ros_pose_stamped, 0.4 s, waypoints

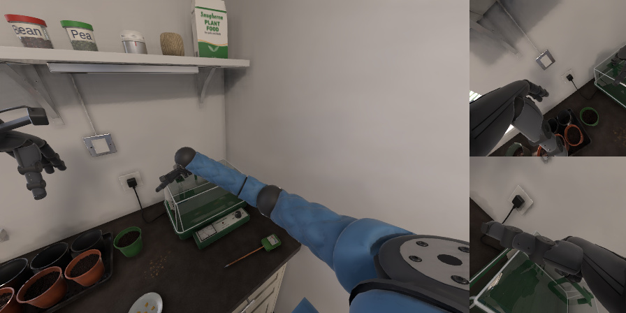R 680 -190 231, 12 -17 -98, 99 2 11, 43, tips 122 11 54, 28 97 124, 6 44 75, -13 41 67. L 582 134 441, 0 0 -100, -100 0 0, 96, tips 17 13 122, 29 -106 123, 6 -107 125, -18 -107 121. Camera 99 -52 654, 73 -50 -47, -57 -82 0
right_pose: {position: {x: 0.6801, y: -0.1898, z: 0.2312}, orientation: {x: 0.699, y: 0.708, z: -0.020, w: 0.101}}
right_gripper: {position: 0.0428}
right_thumb: {thumb_x: 0.1218, thumb_y: 0.0112, thumb_z: 0.0545}
right_index: {index_x: 0.0282, index_y: 0.0972, index_z: 0.1242}
right_middle: {middle_x: 0.0056, middle_y: 0.0437, middle_z: 0.0752}
right_ring: {ring_x: -0.0131, ring_y: 0.0406, ring_z: 0.0666}
left_pose: {position: {x: 0.5823, y: 0.1341, z: 0.4406}, orientation: {x: 0.707, y: -0.707, z: -0.001, w: 0.000}}
left_gripper: {position: 0.0960}
left_thumb: {thumb_x: 0.0169, thumb_y: 0.0126, thumb_z: 0.1220}
left_index: {index_x: 0.0291, index_y: -0.1060, index_z: 0.1235}
left_middle: {middle_x: 0.0056, middle_y: -0.1069, middle_z: 0.1246}
left_ring: {ring_x: -0.0180, ring_y: -0.1070, ring_z: 0.1210}

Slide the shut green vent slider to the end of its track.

right_pose: {position: {x: 0.6821, y: -0.1887, z: 0.2313}, orientation: {x: 0.699, y: 0.708, z: -0.020, w: 0.102}}
right_gripper: {position: 0.0400}
right_thumb: {thumb_x: 0.1222, thumb_y: 0.0111, thumb_z: 0.0544}
right_index: {index_x: 0.0279, index_y: 0.0924, index_z: 0.1252}
right_middle: {middle_x: 0.0056, middle_y: 0.0440, middle_z: 0.0754}
right_ring: {ring_x: -0.0135, ring_y: 0.0406, ring_z: 0.0665}
left_pose: {position: {x: 0.5824, y: 0.1341, z: 0.4406}, orientation: {x: 0.707, y: -0.707, z: -0.001, w: 0.000}}
